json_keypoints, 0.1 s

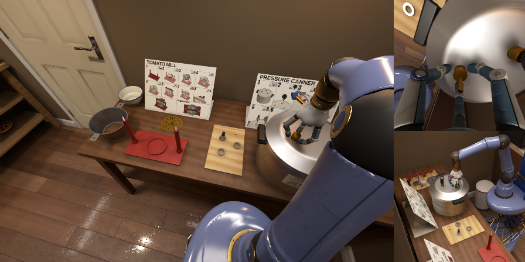R 455 -111 258, 0 0 -100, 3 -100 0, 37, tips 0 -26 147, 23 13 146, -23 13 146. Base. Camera 14 168 734, 62 14 -78, 22 -98 0
{"arm": {"points": [454.9, -110.4, 378.4, 454.0, -82.3, 258.3, 455.6, -139.6, 258.6], "thumb": [0.0, -26.5, 146.7], "index": [23.3, 13.0, 146.3], "middle": [-23.3, 13.3, 146.3]}, "base": [0.0, 0.0, 0.000]}

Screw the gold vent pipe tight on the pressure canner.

{"arm": {"points": [454.6, -111.2, 378.4, 441.6, -86.3, 258.3, 467.8, -137.2, 258.6], "thumb": [0.0, -26.6, 146.7], "index": [23.2, 12.9, 146.3], "middle": [-23.4, 13.3, 146.3]}, "base": [0.0, -0.1, 0.000]}
